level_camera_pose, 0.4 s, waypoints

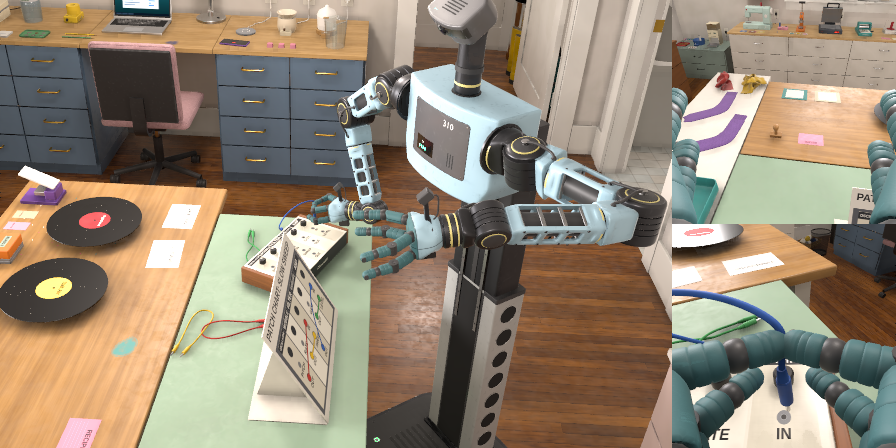R -44 1247 2016, -85 25 46, 47 1 88, 0, tips 19 -5 108, 19 6 108, -19 22 128, -19 -21 128. L 69 744 1090, -99 15 -7, -8 0 100, 112, tips 19 66 131, 19 -66 131, -19 -66 131, -19 66 131. Base. Camera 1374, 1 54 84, 100 -2 0
R489812754415525546547501588000t500500500i500500500m500500500r500500500 L517686522401515493492500600112t500500500i500500500m500500500r500500500 B500500500

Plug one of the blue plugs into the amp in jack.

R488816754413522545547505588000t500508492i500486488m500504503r500495503 B500500499
